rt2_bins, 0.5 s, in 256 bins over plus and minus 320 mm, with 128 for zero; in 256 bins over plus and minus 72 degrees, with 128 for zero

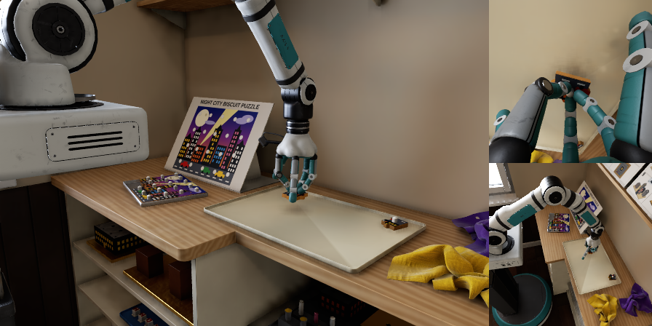R 645 56 64, 0 0 -100, 86 -52 0, 8, tips 0 -12 146, 104 -34 137, 7 9 146, -7 10 146, -105 -34 136. Base. Camera -81 -649 371, 60 77 -23, 79 -62 0

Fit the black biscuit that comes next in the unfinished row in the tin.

0 101 175 130 128 128 163 255 128 128 128 125 129 130 128 128 128 128 128 128 131 129 130 128 128 128
